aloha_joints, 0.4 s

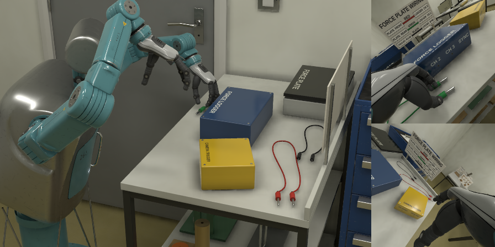R joints 152 28 -66 95 95 -115 69, 493 -119 298, 0 0 -100, 100 0 0, 96, tips 15 -12 123, 21 106 124, 4 106 125. L joints 121 93 -80 122 99 -67 16, 503 356 37, -4 -16 -99, -95 30 -1, 25, tips 15 -27 124, 21 -67 125, 4 -67 125. Torso joints 67. Base. Camera 902 -1639 929, -21 88 -43, 98 22 -2
[2.110, 1.620, -1.397, 2.129, 1.724, -1.167, 0.281, 0.26, 0.015, -0.027, 0.124, 0.021, -0.067, 0.125, 0.004, -0.067, 0.125, 2.655, 0.484, -1.144, 1.660, 1.651, -2.010, 1.201, 1.00, 0.015, -0.012, 0.123, 0.021, 0.106, 0.124, 0.004, 0.106, 0.125, 0.067, 0.000, 0.000, 0.000]

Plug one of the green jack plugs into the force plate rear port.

[2.090, 1.650, -1.408, 2.190, 1.663, -1.127, 0.290, 0.27, 0.015, -0.027, 0.125, 0.021, -0.067, 0.125, 0.004, -0.067, 0.125, 2.655, 0.484, -1.144, 1.660, 1.652, -2.010, 1.201, 1.00, 0.015, -0.012, 0.123, 0.021, 0.106, 0.124, 0.004, 0.106, 0.125, 0.067, 0.000, 0.000, 0.000]
